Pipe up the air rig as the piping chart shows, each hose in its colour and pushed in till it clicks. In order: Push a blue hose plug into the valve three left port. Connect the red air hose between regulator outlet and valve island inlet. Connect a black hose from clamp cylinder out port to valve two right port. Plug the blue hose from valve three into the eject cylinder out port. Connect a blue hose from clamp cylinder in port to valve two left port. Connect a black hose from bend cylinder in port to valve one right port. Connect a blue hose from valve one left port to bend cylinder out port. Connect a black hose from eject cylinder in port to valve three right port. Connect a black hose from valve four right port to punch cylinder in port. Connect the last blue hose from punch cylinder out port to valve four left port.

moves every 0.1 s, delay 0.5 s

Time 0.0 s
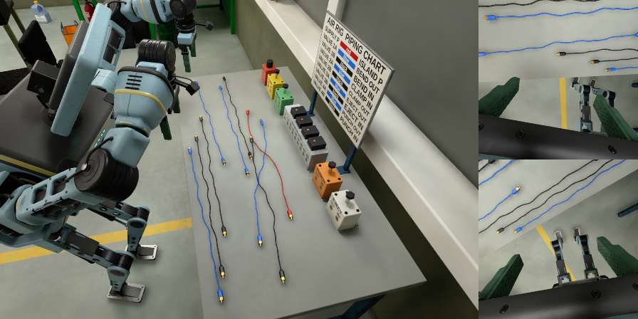C547 R454639414500600500493500400110e433617347 L455645513500600500493500400110e386609541

hold
B503501502
B511505507
B522511514
B533516522
B541521527
B548524532
B553527535
B556528537
B557529538
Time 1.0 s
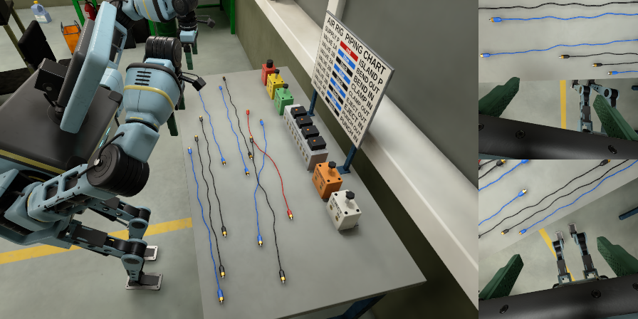C547 R462639421500600500497500400110e445616354 L460644521500600500497500400110e390609546

B555528537
B552527535
B545523530
B538519526
B530515520
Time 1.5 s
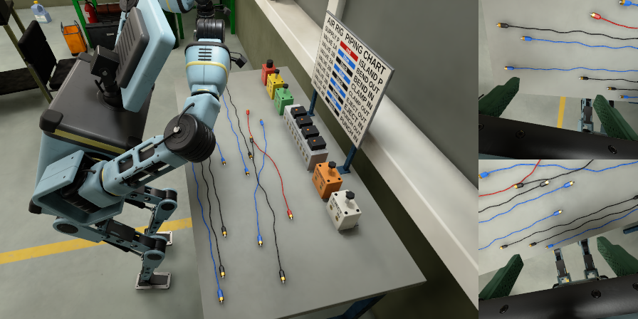C547 R490639451500600500511500401110e482617382 L474645549500600500511500401110e401609565

B520510513
B509504506
hold
hold
hold
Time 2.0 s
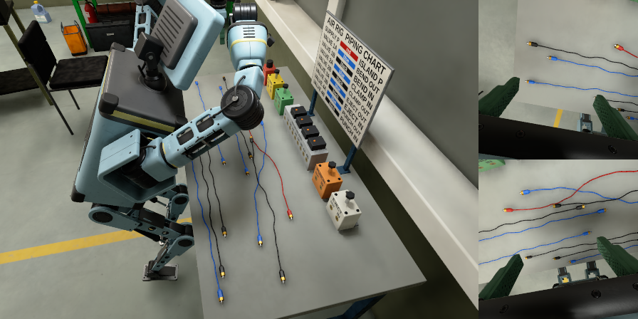C547 R509639478500600500522500402110e508617408 L483645574500600500522500402110e408609581

hold
hold
hold
hold
R502503494500503499491e500496491 L500500500500500500491
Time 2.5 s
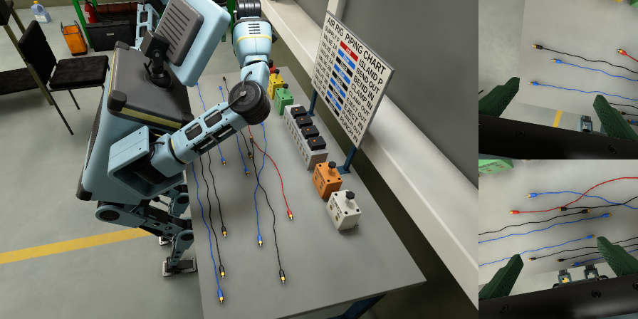C547 R510639480500600500523500403110e510616410 L483644576500600500523500403110e408609582

R505508487499506499481e500492481 L500500500500500500481
R508512479499510499500e500490472
R510515472499513498491e502494467 L500500500500500500487
R513518467499515498500e505501465 L500500500
R514519465499516498491 L500500500500500500491
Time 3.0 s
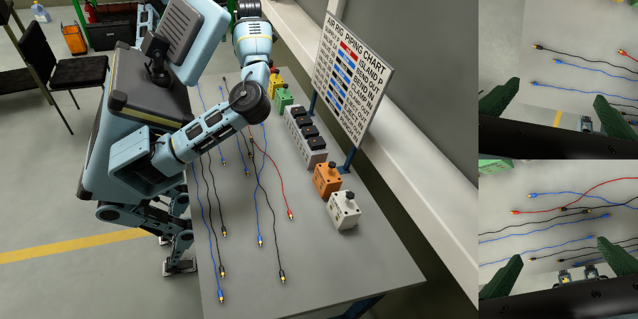C547 R511639479501600500521500402103e511616409 L483645576500600500523500403109e409609582

R514520464498517498500
R513521464498517498491 L500500500500500500491
R513521464498517497500
R514521463498517497491e499507467 L500500500500500500491
R515519464498517498500e497507468
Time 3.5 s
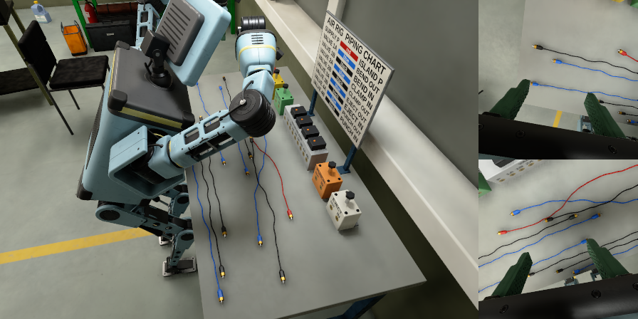C547 R517648464504600497496497400072e512615391 L483645576500600500523500403073e408609582

R516519464498517498490e497509470 L500500500500500500490
R515520464498517497500
R515520463498517497491 L500500500500500500491
R514521464498517498500
R513521465498517498497 L500500500500500500497
